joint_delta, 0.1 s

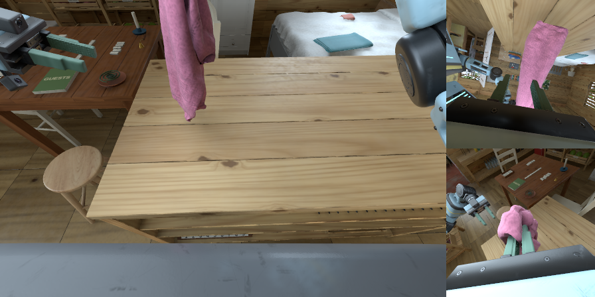R joints 127 7 -44 70 -99 84 -1, 603 47 1263, 36 70 -61, 89 -46 0, 7. L joints 88 59 -33 90 135 -80 -56, 527 271 1104, 7 -95 -31, 100 7 0, 44. Torso joints 378. Base. Head 0 55. Camera 197 0 1270, 57 0 -82, 0 -100 0

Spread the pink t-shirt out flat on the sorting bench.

R543498533414539511425499 B500500500
